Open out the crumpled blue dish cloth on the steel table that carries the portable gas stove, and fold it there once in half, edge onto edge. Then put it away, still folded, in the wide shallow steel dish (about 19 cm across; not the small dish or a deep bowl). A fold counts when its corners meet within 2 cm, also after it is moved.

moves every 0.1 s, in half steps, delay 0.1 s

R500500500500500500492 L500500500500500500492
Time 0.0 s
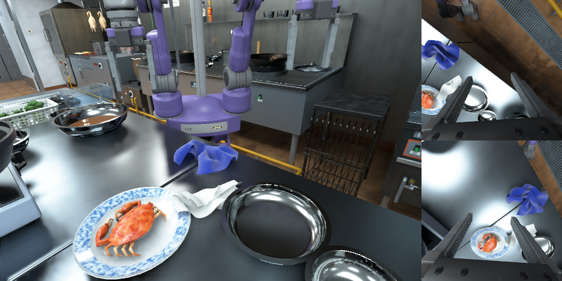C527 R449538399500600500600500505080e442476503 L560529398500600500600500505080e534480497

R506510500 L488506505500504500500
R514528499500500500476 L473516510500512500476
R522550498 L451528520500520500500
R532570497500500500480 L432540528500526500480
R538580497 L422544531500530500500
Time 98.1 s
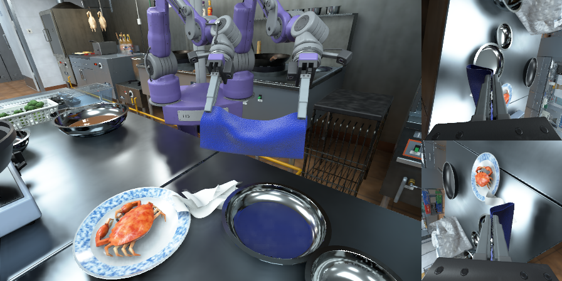C527 R496550381479569431520572566002e453457493 L549551366479569430480427434003e536457493

R522482406496464500500 L542482470496464500500
R520490402496468500500 L533490465496466500500
R518496398494470500500 L523496458494470500500
R516502398494470499500 L514500453494472500500
R514506399494472499500 L508504449494472499500
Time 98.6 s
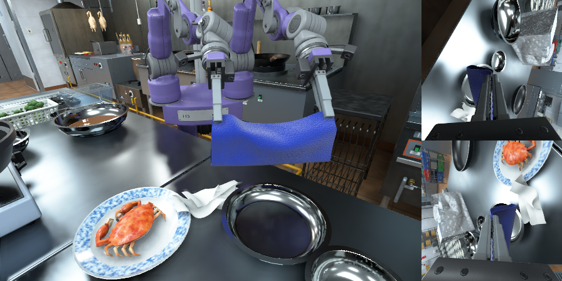C527 R501547354501566425498575566002e455460483 L558547356501566424502424435003e535458491

R512508399494474499500 L506506449494472499500
R514510399494474499500 L506508449494474500500
R514516401494476499500 L505514445494476500500
R514524403492478499500 L505520443494478499500
R514530405492480499500 L505528441494480499500
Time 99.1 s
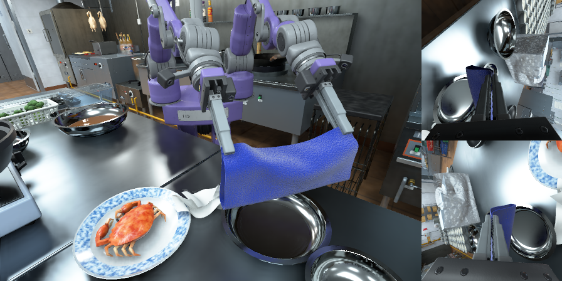C527 R505550326520562424484579560002e458471465 L560550341521561424516421441003e535463479

R515534410494482499500 L503534444494482499500
R512530427496486498500 L504530453494486499500
R508520449496490498500 L503520468496490498500
R506510475 L501508484
hold
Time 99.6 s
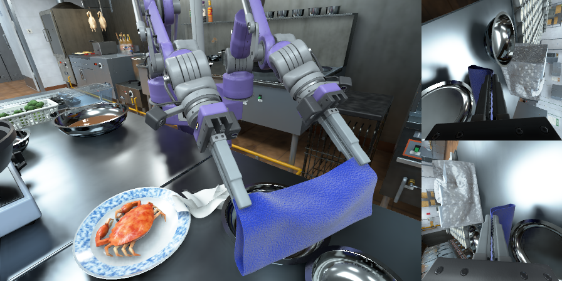C527 R508557306531558425478582553002e460488448 L560557329532557424522418447003e534472465

hold
hold
hold
hold
hold
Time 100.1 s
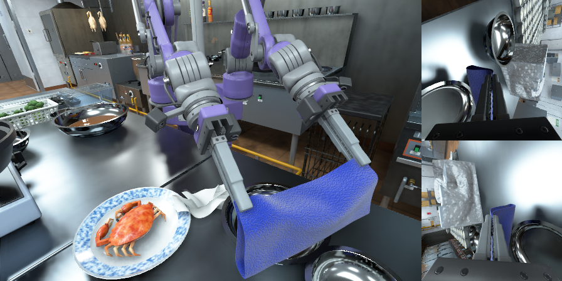C527 R508557306531558425478582553002e460489447 L560557328532557425522418447003e534473465

hold
hold
R497522506 L497522506
R493544517 L493546517
R485560535 L485562535
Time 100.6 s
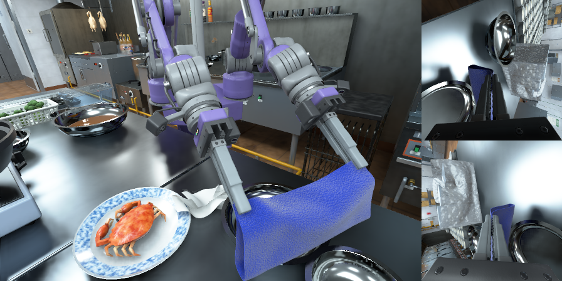C527 R508561307531558424478582553002e460489447 L560561330532557424522418447003e534473464

R477568556502500502500 L474568554502498502500
R472566575506500503500 L464566571506498503500
R473558583510500505500 L460558578510500505500
R476548578517500507500 L462548571515500507500
R483540566519500506500 L465540559519500508500
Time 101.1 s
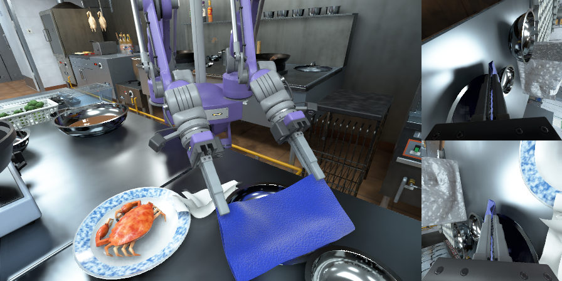C527 R501578325530562427476579557002e459484450 L552578347531562427524421443003e532473464

R490530547515500507500 L473530540515500507500
R494520529510498505500 L482518524508500503500
R497510512 L491508511504500502500
hold
R500500500
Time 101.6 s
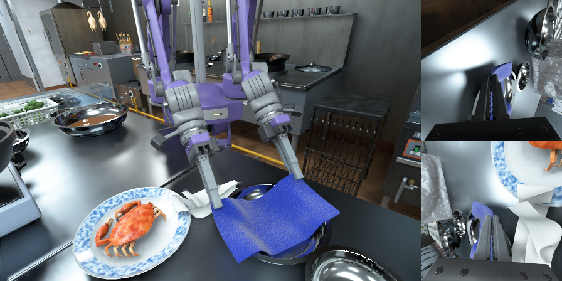C527 R499583335528570434472572564002e458481453 L546583355528569433527428437003e530472465

L502500500502500500500
hold
hold
R500502502500500500510 L498502500500500500510
R498504504500500500516 L498504502500500500516
